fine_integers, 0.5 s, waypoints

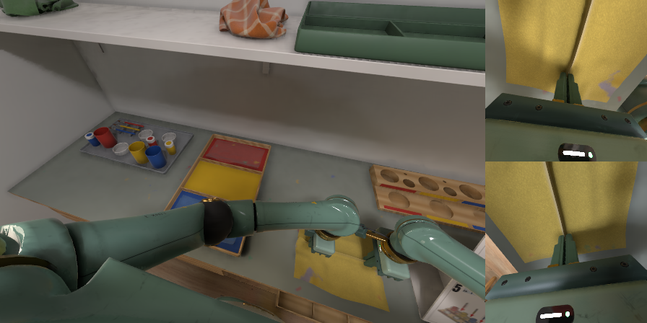R 361 -297 15, 0 0 -100, 100 0 0, 2. L 365 -135 15, 0 0 -100, -100 0 0, 2. Base. Head 17 49. Camera 126 23 614, 63 19 -75, 29 -96 0
36102,-29722,1527,22183,22229,49,199,36546,-13530,1477,-22253,22161,-44,204,0,0,0,2993,8500

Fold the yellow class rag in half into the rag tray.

36102,-29722,7527,22225,22241,-43,0,36546,-13530,7477,-22154,22126,-141,0,7,51,-5,2967,8494
